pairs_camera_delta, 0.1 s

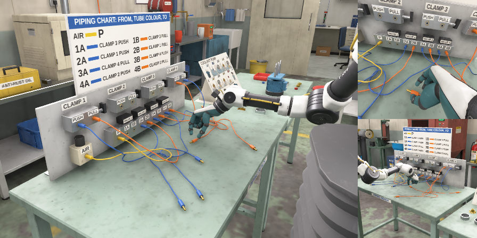R 69 59 1136, -33 94 2, -73 -26 63, 13, tips 15 27 124, 15 67 125, 7 43 74, -10 40 66, -22 39 59. Base. Camera 528, 1 -92 -38

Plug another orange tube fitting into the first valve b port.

position x=+1 y=+6 z=+4 rotation rx=-0.1 ry=+0.5 rz=+0.2 grip=-1 thumb thumb_x=+0 thumb_y=+0 thumb_z=+0 index index_x=+0 index_y=+0 index_z=+0 middle middle_x=+0 middle_y=+0 middle_z=+0 ring ring_x=+0 ring_y=+0 ring_z=+0 little little_x=+0 little_y=+0 little_z=+0 | base forward=+0 left=+0 turn_left=+0.0
